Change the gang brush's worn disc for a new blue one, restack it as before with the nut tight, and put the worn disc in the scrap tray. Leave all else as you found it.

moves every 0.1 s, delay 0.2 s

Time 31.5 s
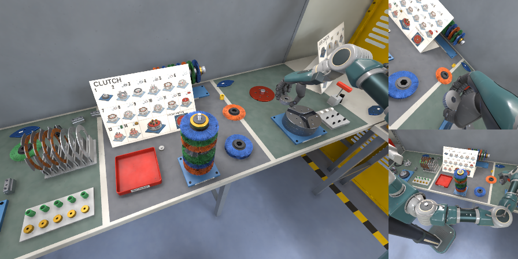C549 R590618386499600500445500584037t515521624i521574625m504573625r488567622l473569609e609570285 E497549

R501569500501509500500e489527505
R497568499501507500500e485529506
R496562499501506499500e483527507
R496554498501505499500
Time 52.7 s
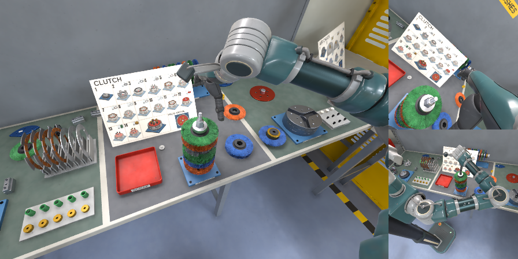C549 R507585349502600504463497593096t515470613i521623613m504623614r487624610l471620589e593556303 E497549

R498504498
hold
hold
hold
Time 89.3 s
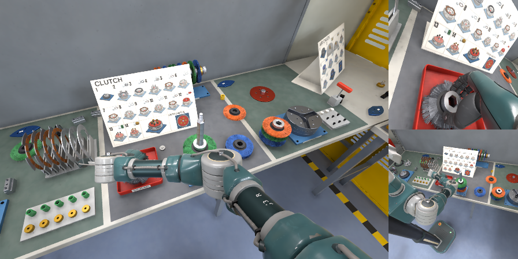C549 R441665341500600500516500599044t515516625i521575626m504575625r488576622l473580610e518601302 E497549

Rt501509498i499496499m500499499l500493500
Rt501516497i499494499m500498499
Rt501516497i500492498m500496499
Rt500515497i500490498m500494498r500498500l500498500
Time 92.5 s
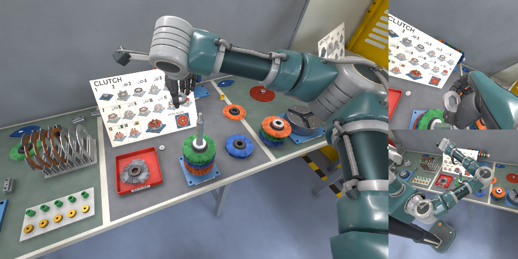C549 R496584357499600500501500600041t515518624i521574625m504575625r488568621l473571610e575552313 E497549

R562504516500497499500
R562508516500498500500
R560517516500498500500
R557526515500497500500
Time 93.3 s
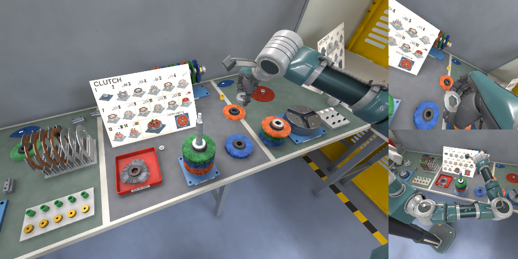C549 R546601372499600500493500600041t515518624i521574625m504575625r488568621l473571610e607563289 E497549

R514563502501497500500e504517491
R507564500500497500500
R502558499
R499550499501498500500
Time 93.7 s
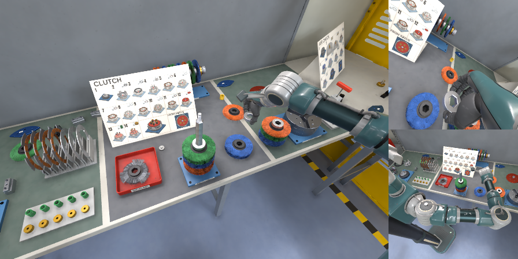C549 R554628374500600500488500599041t515518624i521574625m504575625r488568621l473571610e609571285 E497549

R498537499
R498524498
R499511498500500500500
hold
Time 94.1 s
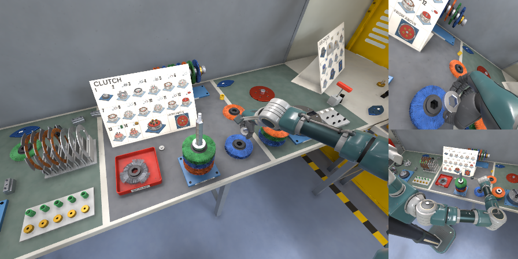C549 R554645374500600500486500599041t515518624i521574625m504575625r488568621l473571610e607578285 E497549

hold
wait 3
R497499499
hold
hold
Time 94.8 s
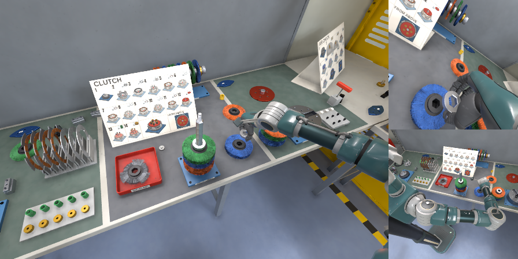C549 R554646374500600500486500599041t515518624i521574625m504575625r488568621l473571610e607578285 E497549

hold
R497506498
R494514498500499500500
R492522498
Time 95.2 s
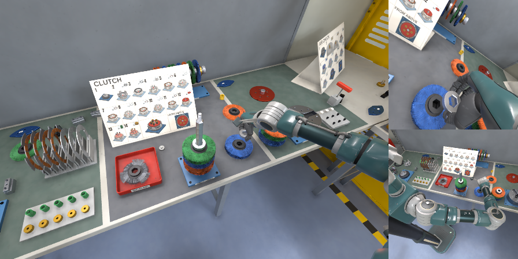C549 R554647374499600500487500599041t515518624i521574625m504575625r488568621l473571610e606579285 E497549

R492524499
R494522498
R496517498e495505503
R498512498
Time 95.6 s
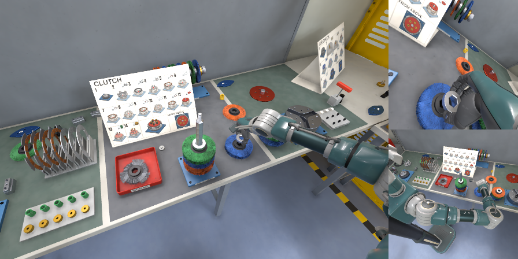C549 R551656374499600500486500599041t515518624i521574625m504575625r488568621l473571610e603584287 E497549

R499507499
R499504499
hold
hold
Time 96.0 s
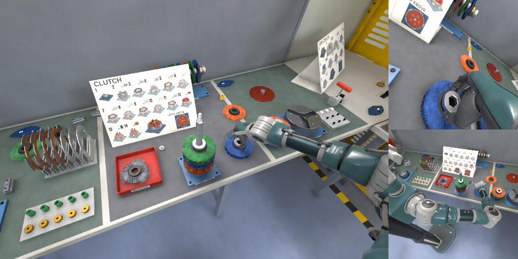C549 R550661373499600500486500599041t515518624i521574625m504575625r488568621l473571610e602585287 E497549

Rt501508499i500495499m500497499
R499500499t500501500i500501500m500500501
R499499499t500499500m500501500r500501500l500501500
Rt500499500i500502500m500502500r500502500l500502500
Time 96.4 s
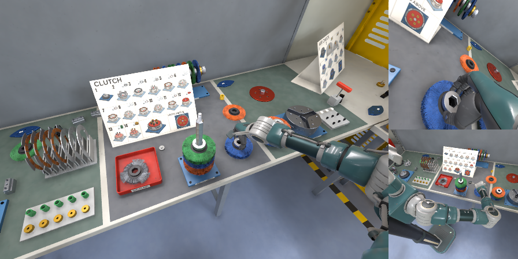C549 R550661374499600500486500599043t515517624i521574625m504575625r488568621l473571610e602585288 E497549

Rt500498500i500502500m500502500r500503500l500503500
Rt500498500i500503500m500503500r500504500l500504500
Rt500493500i500508500m500508500r500513500l500513500
Rt500488500i500513500m500513500r500519500l500518498
Rt500484500i500516500m500516500r500521500l500519496
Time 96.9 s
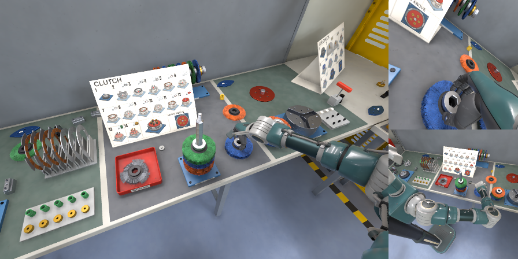C549 R550661374499600500486500599049t515514624i521578625m504578625r488573622l473575610e602585287 E497549

Rt500483500i500517500m500517500r500516499l499515495
Rt501483498i499512499m500517499r500518499l500512494
Rt501484495i500516495m501517496r500518496l500510494
R499495498t500485493i500517491m501515493r500514495l500512492
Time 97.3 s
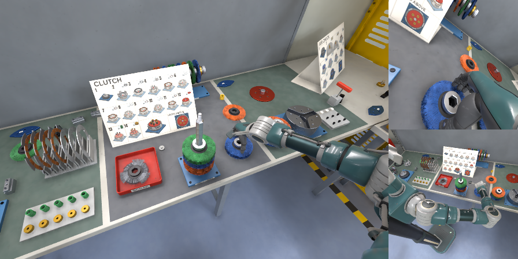C549 R550661374499600500486500599091t514494624i521600626m503599626r488598621l472599605e602585287 E497549

R499490498t502484491i500516491m500513492r500512493l499515489
R500488499500500503500t499489492i500512492m500511492r500509494
R501490499499500507500t498494495r500509494
R502493498498500510500t499498498l499505495
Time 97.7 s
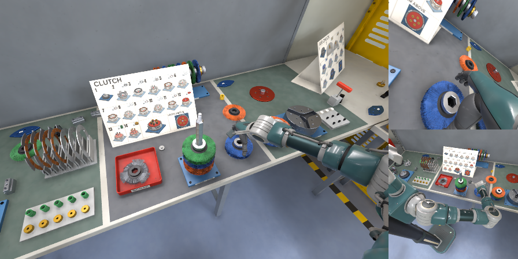C549 R550659373499600500486500599096t516473616i521619616m504618617r487617615l472613596e603583287 E497549

R502496498498499513500
R502497498498499514500
R502497498498500515500
R501497498498501514500
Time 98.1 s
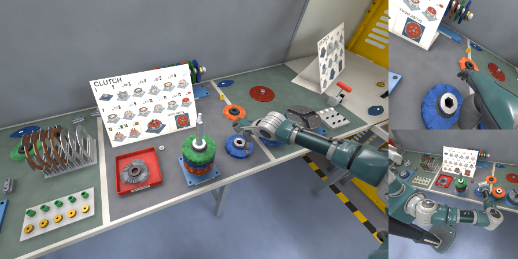C549 R551656373483598497485500599096t515470612i521623613m504623614r487624610l472618591e606582284 E497549

R501497498498500512500
R501497499499500508500
hold
hold
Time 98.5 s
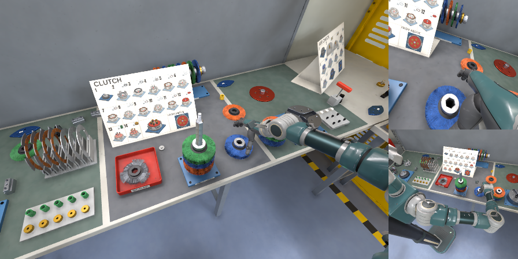C549 R551655373464593495485500599096t515470612i521623613m504623614r487624610l471619591e607582282 E497549

hold
hold
R498500498
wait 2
R499500498
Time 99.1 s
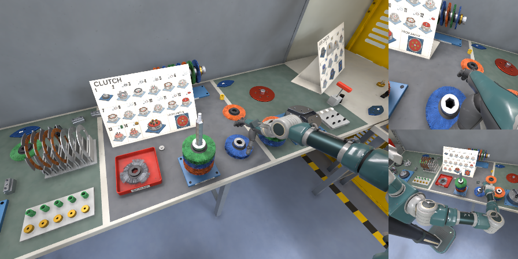C549 R551655373463593495485500599096t515470612i521623613m504623614r487624610l471619591e608582282 E497549

R499507498
R499515498
R499522499
R499525499
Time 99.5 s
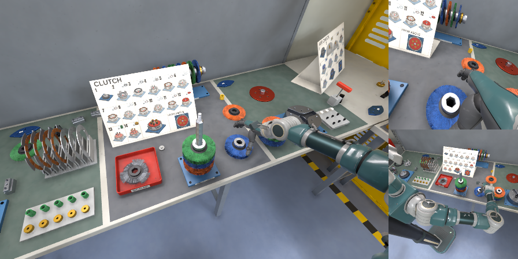C549 R551658373463593495485500599096t515470612i521623613m504623614r487624610l471619591e607584282 E497549

R499522499
R499515499
R499507498500500499500
R499502498
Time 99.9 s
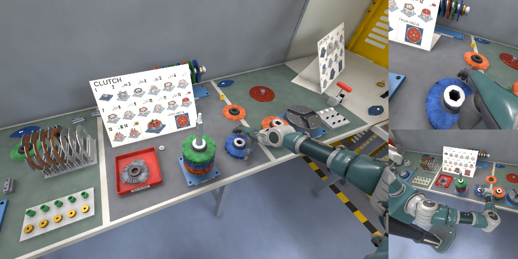C549 R552668373463593495485500599096t515470612i521623613m504623614r487624610l471619591e604589283 E497549

hold
R498499499500500500500t500503502i500496503m500498502r500497502l500497503
Rt500507505i500490507m500492506r500491506l500492507
Rt500512507i500487508m500489508r500488508l500488509
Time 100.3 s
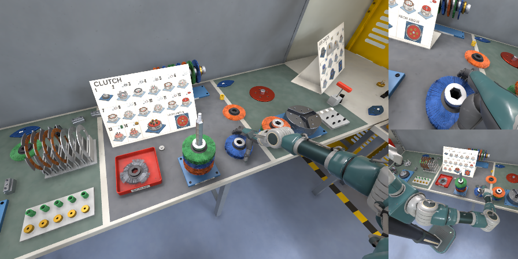C549 R552668373464593494485500599096t515470613i521623614m504623614r487624611l472618592e603589283 E497549

Ri500493505m500488508r500489508l500489508
Rt500501501i500498501m500497502r500495504l500498502
Rt501500499i499494502m500500498r500498501
Rt501505501i499490503m500500497r500499500
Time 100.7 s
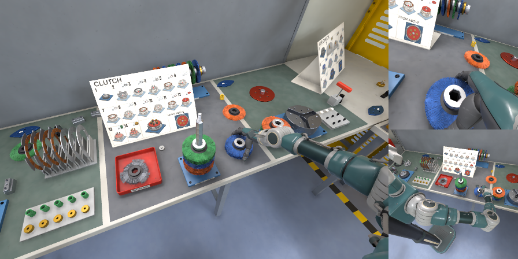C549 R552668373463593495485500599096t515477617i522617619m504615622r487612620l471606601e603589283 E497549

Rt501511504i499491503m500498499r500497501
R499500498t500510504m500497501r500495501
Rt499512504i500489505m500494503l500497502
Ri500487505
